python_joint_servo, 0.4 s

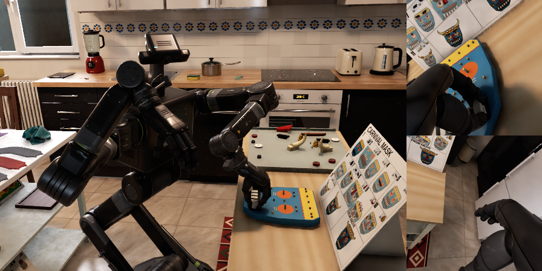R joints 90 66 -29 118 -96 115 -139, 380 -349 291, 0 0 -100, 100 0 0, 96, tips 15 -12 123, 21 106 124, 4 106 125, -13 107 122, -28 104 102. L joints 109 0 -106 96 71 -93 124, 465 -59 46, 0 0 -100, -88 -48 0, 13, tips 15 -28 125, 24 -56 126, 6 -56 126, -10 -43 56, -22 -42 51. Torso joints 219. Base. Camera 915 -985 651, -54 77 -34, 82 57 -3
right.servo_j([1.570, 1.159, -0.504, 2.063, -1.673, 2.013, -2.419])
right.gripper.move(0.096)
right.move_thumb(0.015, -0.012, 0.123)
right.move_index(0.021, 0.106, 0.124)
right.move_middle(0.004, 0.106, 0.125)
right.move_ring(-0.013, 0.107, 0.122)
right.move_little(-0.028, 0.104, 0.102)
left.servo_j([1.906, 0.006, -1.843, 1.672, 1.231, -1.632, 2.171])
left.gripper.move(0.013)
left.move_thumb(0.015, -0.028, 0.125)
left.move_index(0.024, -0.056, 0.126)
left.move_middle(0.006, -0.056, 0.126)
left.move_ring(-0.010, -0.043, 0.056)
left.move_little(-0.022, -0.042, 0.051)
torso.move(0.219)
base.move(0.000, 0.000, 0.000)

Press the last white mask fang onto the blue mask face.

right.servo_j([1.570, 1.159, -0.504, 2.062, -1.673, 2.012, -2.420])
left.servo_j([1.892, 0.002, -1.853, 1.673, 1.218, -1.625, 2.181])
left.gripper.move(0.000)
left.move_thumb(0.016, -0.039, 0.122)
left.move_index(0.023, -0.050, 0.124)
left.move_middle(0.006, -0.051, 0.123)
